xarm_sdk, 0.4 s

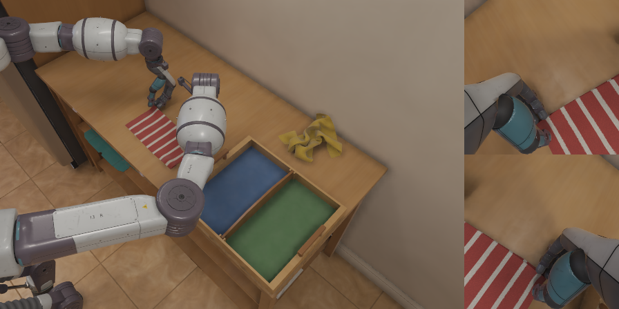R 788 -114 41, -64 0 -77, 77 1 -64, 21, tips 21 37 153, 30 78 154, 6 78 154. L 797 136 41, -64 0 -77, -77 0 64, 20, tips 21 -38 153, 30 -78 155, 6 -79 154. Base. Camera 292 -819 1114, 41 42 -81, 71 -70 -1
right.set_servo_cartesian([787.9, -113.8, 41.1, -140.1, -0.2, 90.4])
right.set_gripper_position(149)
right.move_thumb(21.4, 37.2, 153.0)
right.move_index(29.8, 78.3, 154.3)
right.move_middle(5.8, 78.4, 154.0)
left.set_servo_cartesian([797.0, 136.3, 41.4, 140.0, -0.1, -89.8])
left.set_gripper_position(146)
left.move_thumb(21.3, -37.6, 153.2)
left.move_index(29.8, -78.3, 154.9)
left.move_middle(5.8, -78.6, 154.3)
base.move(0.0, 0.0, 0.0)

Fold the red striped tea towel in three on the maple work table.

right.set_servo_cartesian([809.9, -113.1, 52.6, -143.6, 0.1, 90.4])
right.set_gripper_position(144)
right.move_thumb(21.6, 37.0, 153.1)
right.move_index(29.8, 77.8, 154.4)
right.move_middle(5.8, 78.1, 154.1)
left.set_servo_cartesian([818.7, 135.3, 53.4, 144.1, -0.3, -89.9])
left.set_gripper_position(144)
left.move_thumb(21.2, -37.9, 153.1)
left.move_index(29.6, -78.7, 154.0)
left.move_middle(5.8, -79.5, 154.4)
base.move(-0.1, 0.1, 0.0)
